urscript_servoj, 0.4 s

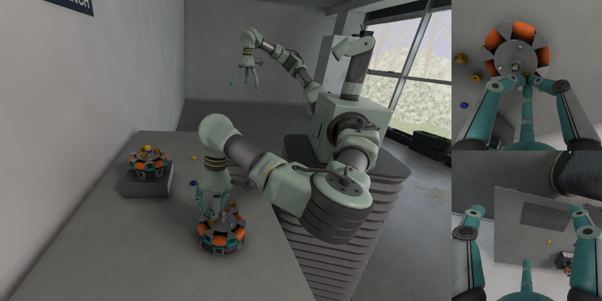R joints 142 53 -118 80 -119 142 59, 449 -411 365, 0 0 -100, 0 100 0, 142, tips 0 -82 147, 71 41 147, -71 41 147. L joints 83 71 -75 112 -131 121 113, 417 396 106, 0 0 -100, -40 92 0, 5, tips 0 12 146, 8 -5 146, -9 -4 145. Torso joints 339. Base. Camera 314 865 513, 15 -90 -41, -98 -20 7
servoj([2.4736, 0.9229, -2.0530, 1.3992, -2.0805, 2.4800, 1.0288]) # right
rq_move(0) # right
set_thumb([0.000, -0.082, 0.147]) # right
set_index([0.071, 0.041, 0.147]) # right
set_middle([-0.071, 0.041, 0.147]) # right
servoj([1.4443, 1.2439, -1.3107, 1.9593, -2.2827, 2.1137, 1.9652]) # left
rq_move(245) # left
set_thumb([0.000, 0.012, 0.146]) # left
set_index([0.008, -0.005, 0.146]) # left
set_middle([-0.009, -0.004, 0.145]) # left
set_torso([0.339])
set_base([0.000, 0.000, 0.0000])

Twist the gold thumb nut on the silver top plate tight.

servoj([2.4728, 0.9219, -2.0536, 1.3968, -2.0804, 2.4798, 1.0274]) # right
servoj([1.5388, 1.2491, -1.4408, 1.9553, -2.2269, 2.0448, 0.8959]) # left
rq_move(255) # left
set_thumb([0.000, 0.005, 0.144]) # left
set_index([0.002, -0.001, 0.142]) # left
set_middle([-0.002, -0.001, 0.142]) # left
set_base([0.000, 0.000, 0.0004])
